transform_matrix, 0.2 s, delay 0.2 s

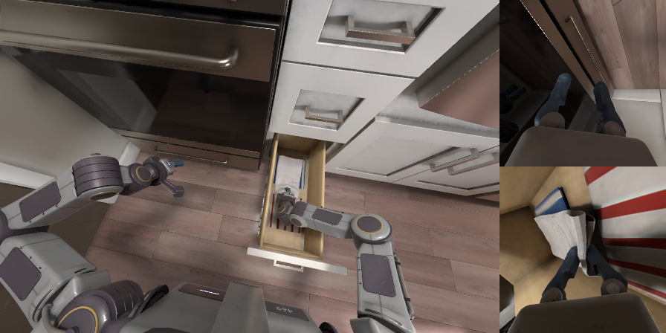R 422 -133 185, 70 -9 -71, -70 8 -71, 3. L 364 298 448, 50 0 -87, -61 71 -36, 35. Base. Camera 215 10 974, 36 7 -93, 18 -98 0
right matrix: -0.122 -0.702 0.701 0.422 -0.993 0.084 -0.088 -0.133 0.003 -0.707 -0.707 0.185; gripper: 0.003
left matrix: -0.613 -0.611 0.500 0.364 -0.707 0.707 -0.002 0.298 -0.352 -0.356 -0.866 0.448; gripper: 0.035
base: 0.000 0.000 0.000

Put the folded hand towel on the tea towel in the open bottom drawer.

right matrix: -0.121 -0.703 0.701 0.435 -0.993 0.084 -0.088 -0.134 0.003 -0.706 -0.708 0.184; gripper: 0.000
left matrix: -0.612 -0.611 0.502 0.364 -0.708 0.707 -0.002 0.299 -0.354 -0.357 -0.865 0.448
